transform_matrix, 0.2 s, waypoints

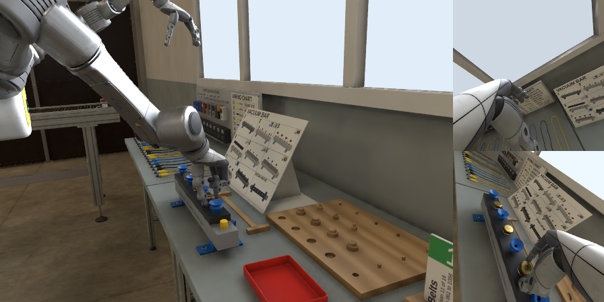R 476 -528 94, 2 -1 -100, 90 43 1, 21, tips 14 25 134, 17 78 136, 7 47 79, -11 44 71. L 674 -29 506, 0 0 -100, -100 0 0, 104, tips 9 10 133, 25 -112 135, 6 -113 135, -11 -113 131. Camera 85 -1242 415, 51 82 -24, 84 -54 -5
right matrix: -0.432 0.902 0.015 0.476 0.902 0.432 -0.007 -0.528 -0.013 0.011 -1.000 0.094; gripper: 0.021; thumb: 0.014 0.025 0.134; index: 0.017 0.078 0.136; middle: 0.007 0.047 0.079; ring: -0.011 0.044 0.071
left matrix: 0.000 -1.000 -0.002 0.674 -1.000 0.000 0.002 -0.029 -0.002 0.002 -1.000 0.506; gripper: 0.104; thumb: 0.009 0.010 0.133; index: 0.025 -0.112 0.135; middle: 0.006 -0.113 0.135; ring: -0.011 -0.113 0.131

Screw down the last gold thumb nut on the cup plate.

right matrix: -0.531 0.847 0.006 0.474 0.847 0.531 -0.007 -0.527 -0.009 0.001 -1.000 0.093; thumb: 0.014 0.024 0.134; index: 0.017 0.077 0.136; middle: 0.007 0.047 0.080
